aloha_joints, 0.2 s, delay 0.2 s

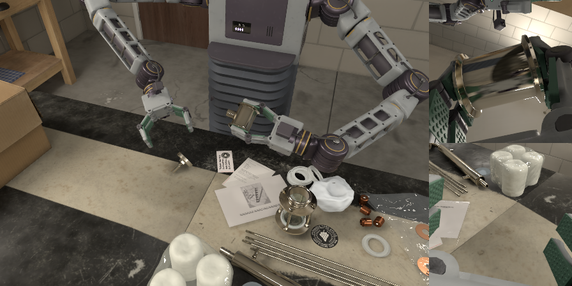R joints 106 60 -129 124 -24 -22 -51, 601 -104 912, 73 61 -31, 56 -79 -25, 112. L joints 42 51 -50 95 -18 61 119, 552 93 990, -7 -98 16, 83 -15 -54, 64. Torso joints 254. Camera 1214 254 1515, -70 -25 -67, -34 94 0
[0.733, 0.896, -0.881, 1.659, -0.314, 1.068, 2.082, 0.57, 1.846, 1.050, -2.258, 2.157, -0.416, -0.389, -0.882, 1.00, 0.254]

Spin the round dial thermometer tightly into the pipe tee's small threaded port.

[0.732, 0.896, -0.881, 1.659, -0.313, 1.069, 2.080, 0.48, 1.737, 0.956, -2.198, 2.213, -0.116, -0.806, -1.050, 1.00, 0.254]
